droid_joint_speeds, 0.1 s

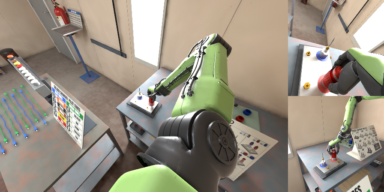R joints -60 101 103 -31 126, 373 -509 940, 0 0 -100, 87 -50 0, 37, tips 15 20 124, 24 72 126, 7 72 125, -10 42 56. Torso joints 835. Base. Head -52 50. Camera 97 -61 1586, 40 -51 -77, -79 -61 0

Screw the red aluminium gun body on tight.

[0.00, -0.01, 0.00, -0.01, 0.01, 0.77, -0.003, -0.045, 0.010, -0.002, 0.026, 0.005, 0.001, 0.022, 0.009, 0.000, 0.000, 0.000, 0.000, 0.000, 0.000, 0.00, 0.00, 0.00]
